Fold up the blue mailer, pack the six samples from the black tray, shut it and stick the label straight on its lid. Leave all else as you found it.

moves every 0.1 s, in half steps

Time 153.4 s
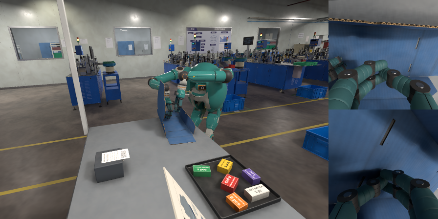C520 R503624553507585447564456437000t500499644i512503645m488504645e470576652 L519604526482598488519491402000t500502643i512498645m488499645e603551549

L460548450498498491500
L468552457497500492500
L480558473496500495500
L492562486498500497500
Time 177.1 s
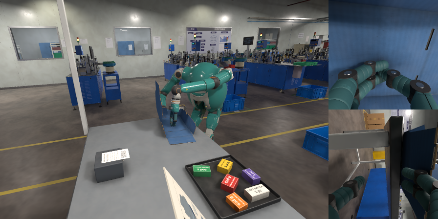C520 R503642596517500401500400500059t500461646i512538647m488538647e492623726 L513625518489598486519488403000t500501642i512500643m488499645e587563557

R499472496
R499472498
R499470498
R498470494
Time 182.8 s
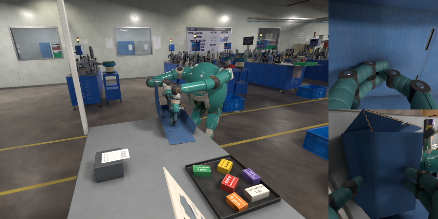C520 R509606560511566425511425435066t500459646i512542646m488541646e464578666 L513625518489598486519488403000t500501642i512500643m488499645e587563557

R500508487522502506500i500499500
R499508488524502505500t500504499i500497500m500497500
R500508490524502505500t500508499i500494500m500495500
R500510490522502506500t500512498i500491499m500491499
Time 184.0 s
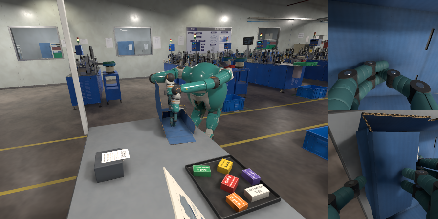C520 R510608557500593462516463409055t500465645i512537645m488536646e475565644 L513625518488598485519488403000t500501642i512500643m488499645e587563557

R500530493528502507500t500511498i500491500m500490499
R498538497528502507500t500510498i500489500m500489499
R497544500528500507500t500495501i500498502m500499501
R497546500524500505500t500493501i500498503
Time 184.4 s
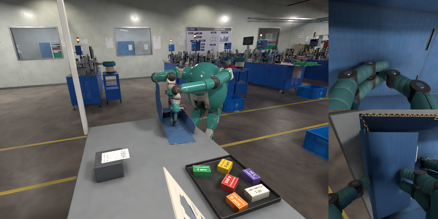C520 R510608556496596474517475405046t500470645i512535644m488533645e480562637 L513625518488598485519488403000t500501642i512500643m488499645e587563557

Rt500493501i500498504
Rt500497500i500497504 L500530497
Ri500497505m500499502
Rt500501500i500496505
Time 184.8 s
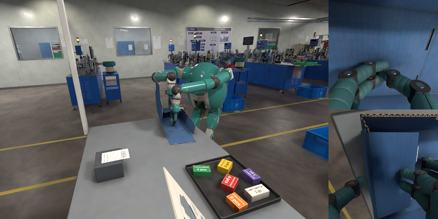C520 R510608556496597475517476404052t500465645i512535645m488533646e481562637 L513625518488598485519487403000t500501642i512500643m488499645e587563557

Rt500501500
hold
Ri500496504
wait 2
R497546500i500496504
R497542500i500495504
R496538498i500495504
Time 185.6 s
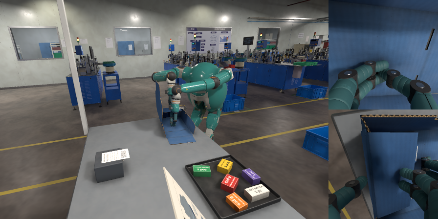C520 R510607556497597475516476404051t500465645i512534646m488533647e481562637 L513625518488598485519487403000t500501642i512500643m488499645e587563557

R496532498
R496528498m500500499
R498526497
R498522497
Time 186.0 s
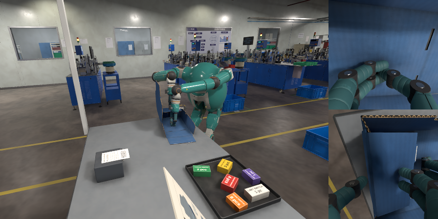C520 R510606556496597477517478404050t500465645i512533648m488532647e481561636 L513625518488598485519488403000t500501642i512500643m488499645e587563557

R498518497i500496501m500501500
hold
Ri500496500
Ri500497499
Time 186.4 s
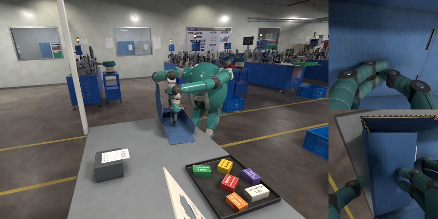C520 R510606556496598479517480403050t500465645i512533649m488533647e482560635 L513625518488598485519488403000t500501642i512500643m488499645e587563557

hold
hold
Ri500496499
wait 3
L499502496m500515492
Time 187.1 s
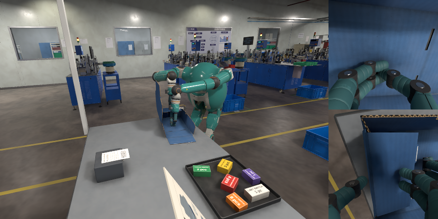C520 R510607556495598479517481403051t500465645i512534646m488533647e482561635 L513625518488598485519488403000t500501642i512500643m488499645e587563557

L500498497t500489493i500507497m500510494
L500488497t500501500i500498501m500499499
L502474499t500509502i500492502m500492501
L499466498t500509503i500492503m500492502
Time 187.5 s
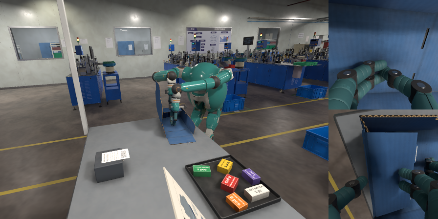C520 R510607556495598480517481403050t500465645i512533646m488533647e482560635 L513622518489598486519488402000t500504643i512497645m488496645e587561557

L499470498i500493502
L500484500
L500496500
Ri500497501
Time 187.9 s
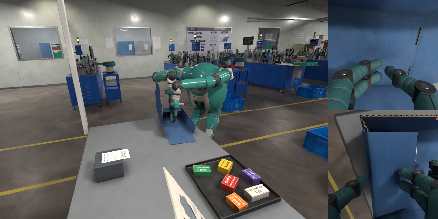C520 R510607556495598480517481403050t500465645i512533646m488533647e482560635 L513617518489598486519488402004t500511646i512490647m488490647e588559556

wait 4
Ri500497502 L500504500
hold
hold
hold
L500482500
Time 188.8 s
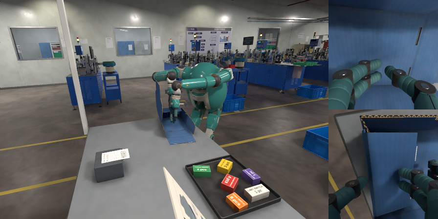C520 R510606556496598479517480403050t500465645i512533647m488533647e482560635 L513617518489598486519488402004t500511646i512490647m488490647e588559556

L503460500
Ri500498501 L513436500
L523426500
L532434503506496501500
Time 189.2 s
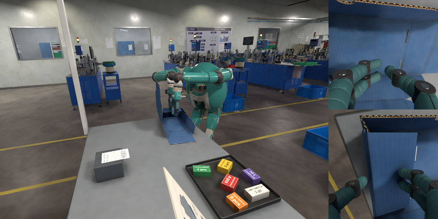C520 R510606556496598479517480403050t500465645i512533647m488533647e482560635 L516603518488598486519489402004t500511646i512490647m488490647e592553554

Ri500498500 L545454507511492504500e552474473
Ri500498500 L560468507515490506500e577482465
L577474510518490507500e591490465
L591482515520488507500e605500467
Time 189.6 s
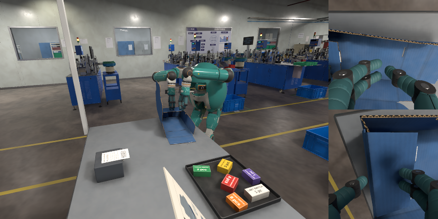C520 R510607556496598480517481403051t500465645i512533646m488533647e482561635 L531595521484599496527500404004t500511646i512490647m488490647e607550548

Ri500498501 L595478514520488507500
L596494516522488506500
L589494519522486509500
L583502521524484509500
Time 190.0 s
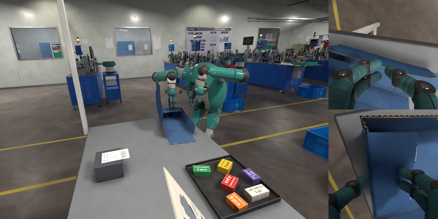C520 R510607556496598480517481403050t500465645i512533646m488533647e482561635 L548593525478597507535514407004t500511646i512490647m488490647e631550544

L580502520526482508500
L578502524527482510500e596502511
L576504528526480511500e596494518
L575504531526480511500
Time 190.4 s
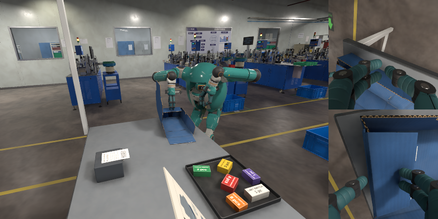C520 R510607556495598480517481403051t500465645i512533646m488533647e482561635 L567593532468592522546535419004t500511646i512490647m488490647e652550546

Ri500498502 L572504533526482511500
L571508539527482510500
L570504540527482510500
L568506544527482510500
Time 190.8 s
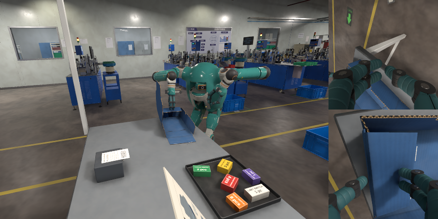C520 R510607556496598480517481403050t500465645i512533647m488533647e482560635 L583594541457584533553554434004t500511646i512490647m488490647e672547554

L567508547527480510500
Ri500499501 L566510548526480511500
L561512549524482509500
L547510540520486507500
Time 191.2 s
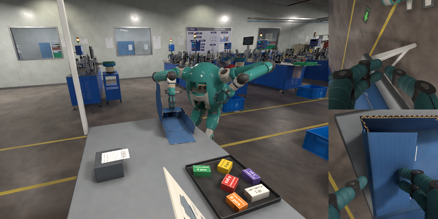C520 R510607556495598480517481403050t500465645i512533647m488533647e482560635 L596596552446574541557568454004t500511646i512490647m488490647e687538568

L532506526514490505500
L517504512507496502500
Ri500499500
hold
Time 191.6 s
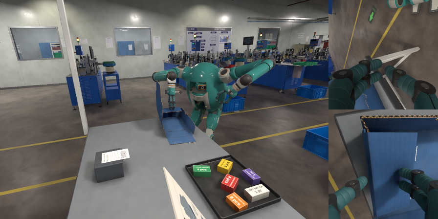C520 R510607556496598480517481403050t500465645i512533647m488533647e482560635 L599596554443571542557571458004t500511646i512490647m488490647e690533573

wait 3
Ri500499501 L499500498
hold
hold
R497510500 L500500500
R497508500
hold
Ri500499501 L499500498
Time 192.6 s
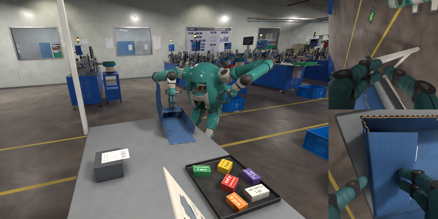C520 R510607556495598480517481403051t500465645i512534646m488533647e483560635 L599596554443571542557571458004t500511646i512490647m488490647e690533573

hold
Ri500498501
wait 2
Ri500498501
hold
B500501499
R498510501
B501502499
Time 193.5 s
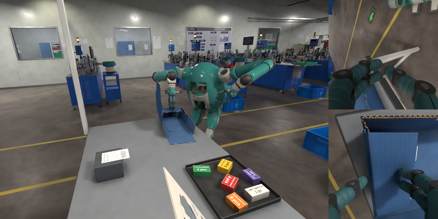C520 R510607556495598480517481403051t500465645i512534647m488533647e483560635 L599596554443571542557571458004t500511646i512490647m488490647e690533573

R497510502 B501503498
R498510501501498502500 B501503498
B501503497
R497510502 B501503497
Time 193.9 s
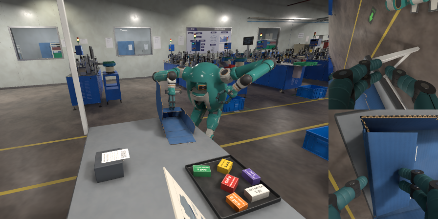C520 R510607556495598480517481403050t500465645i512533647m488533647e483560635 L599596553444571543557571458004t500511646i512490647m488490647e690533571

R497510502503500500500 B501504497
R497510502 B501505497
R497510502i500498500 B501505496
R497510502501498502500 B501505496
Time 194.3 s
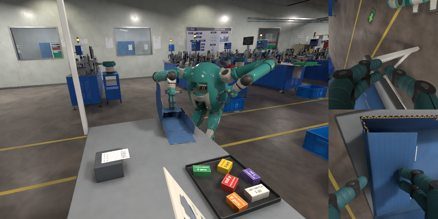C520 R510607556495598480517482403050t500465645i512533647m488533647e483560635 L599596551444571543556571457004t500511646i512490647m488490647e690533568

R496510505 B501506495
R496510505503498500500 B502507495
R498510504i500498500 B502507495
R498510504501498502500 B502507495
